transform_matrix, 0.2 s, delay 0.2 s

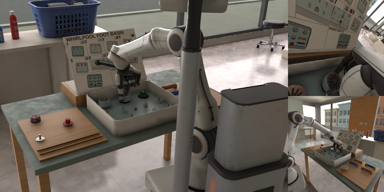R 670 106 54, 3 -1 -100, 79 -61 3, 31, tips 22 30 177, 22 103 178, 9 64 89, -14 61 79, -31 59 72. Base. Camera -795 582 754, 84 -34 -42, -36 -93 2
matrix: 0.607 0.794 0.029 0.670 0.794 -0.607 -0.006 0.106 0.013 0.027 -1.000 0.054; gripper: 0.031; thumb: 0.022 0.030 0.177; index: 0.022 0.103 0.178; middle: 0.009 0.064 0.089; ring: -0.014 0.061 0.079; little: -0.031 0.059 0.072
base: 0.000 0.000 0.000

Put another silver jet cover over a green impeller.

matrix: 0.979 0.205 0.007 0.671 0.205 -0.978 -0.037 0.106 -0.001 0.038 -0.999 0.053; gripper: 0.017; thumb: 0.024 0.048 0.173; index: 0.023 0.086 0.175; ring: -0.015 0.061 0.079; little: -0.030 0.059 0.073
